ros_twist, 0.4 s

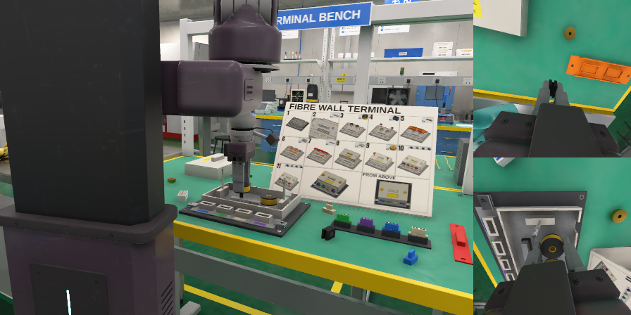R 290 -141 49, 0 -1 -100, 100 -8 0, 43. L 457 209 103, 0 0 -100, -97 26 0, 14. Base. Camera -553 -316 308, 95 22 -21, 22 -97 2

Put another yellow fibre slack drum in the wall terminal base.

right_twist: {linear: {x: 0.000, y: -0.002, z: -0.005}, angular: {x: 0.00, y: 0.00, z: 0.00}}
right_gripper: {position: 0.033}
left_twist: {linear: {x: 0.000, y: 0.000, z: 0.000}, angular: {x: 0.00, y: 0.00, z: 0.00}}
left_gripper: {position: 0.000}
cmd_vel: {linear: {x: 0.000, y: 0.000}, angular: {z: 0.000}}
